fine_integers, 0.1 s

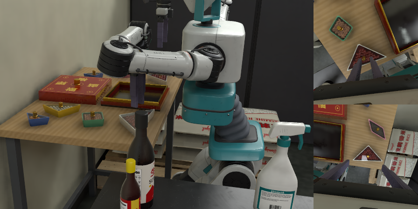R 297 -405 197, 0 0 -100, 0 -100 0, 128. L 290 140 85, 0 0 -100, -33 -94 0, 32. Base. Camera 3 1379 562, 16 -92 -36, -98 -18 3
29664,-40549,19740,-31405,-15,-6,12800,28996,13980,8503,30941,-5235,40,3200,0,0,0

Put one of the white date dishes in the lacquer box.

29665,-40547,19737,-31414,-15,-1,12800,29054,14739,6903,30918,-5370,39,3200,1,1,0
